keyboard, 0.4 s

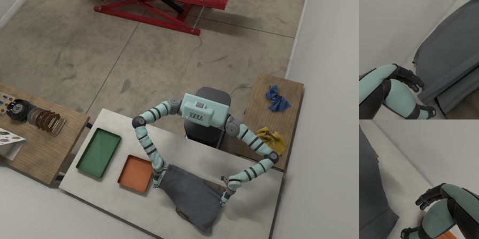R -292 1467 101, -2 100 -5, -38 -5 -93, 48, tips 13 9 104, 17 70 106, 4 70 106. L 146 1519 -15, -7 99 -14, 44 16 88, 40, tips 13 -13 105, 18 -65 106, 3 -65 105. Base. Camera 1580, -9 93 36, 99 10 0

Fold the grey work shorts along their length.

R> x1 L> a1 f8 s1 i1
